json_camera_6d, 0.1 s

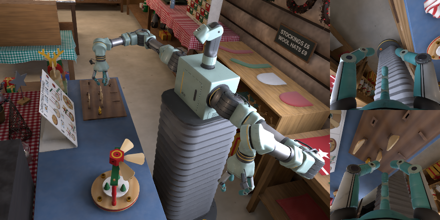R -397 -173 1686, -5 86 50, 90 -17 39, 29, tips 0 -22 146, 20 11 146, -19 11 147. L 242 273 956, -12 80 59, -92 14 -37, 55, tips 0 36 147, 31 -18 147, -30 -18 147. Base. Camera 1066, 10 -80 -59
{"right": {"position": [-0.397, -0.173, 1.686], "rotation": [-0.424, -0.477, 0.770, 0.904, -0.173, 0.391], "gripper": 0.029, "thumb": [0.000, -0.022, 0.146], "index": [0.020, 0.011, 0.146], "middle": [-0.019, 0.011, 0.147]}, "left": {"position": [0.242, 0.273, 0.956], "rotation": [0.376, 0.586, -0.718, -0.919, 0.136, -0.369], "gripper": 0.055, "thumb": [0.000, 0.036, 0.147], "index": [0.031, -0.018, 0.147], "middle": [-0.030, -0.018, 0.147]}, "base": [0.000, 0.000, 0.000]}

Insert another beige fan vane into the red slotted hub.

{"right": {"position": [-0.417, -0.176, 1.728], "rotation": [-0.286, -0.586, 0.758, 0.953, -0.092, 0.288], "gripper": 0.029, "thumb": [0.000, -0.022, 0.146], "index": [0.020, 0.011, 0.146], "middle": [-0.019, 0.012, 0.146]}, "left": {"position": [0.242, 0.273, 0.956], "rotation": [0.376, 0.586, -0.718, -0.919, 0.136, -0.370], "gripper": 0.054, "thumb": [0.000, 0.036, 0.146], "index": [0.030, -0.018, 0.146], "middle": [-0.030, -0.017, 0.146]}, "base": [0.000, 0.000, 0.000]}
